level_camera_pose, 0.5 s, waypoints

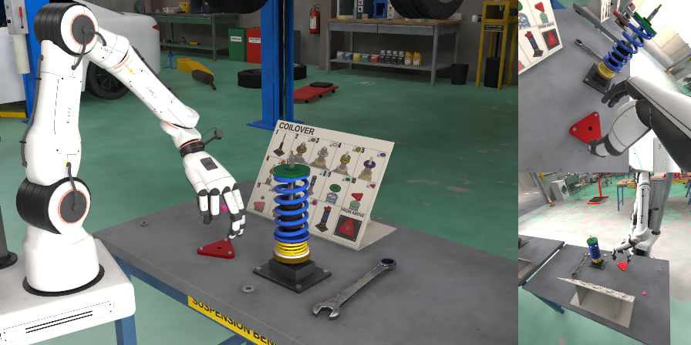R -110 591 1400, 0 100 0, 65 0 -76, 98, tips 22 7 176, 34 126 178, 9 126 178, -14 57 94, -31 55 85. Camera 1391, -1 31 95, 100 2 0
R472648600500600500565500424098t500500500i500500500m500500500r500500500l500500500

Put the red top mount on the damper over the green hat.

R473661600500600500565500424092t500503500i500498500m500497500r500500501l501500500
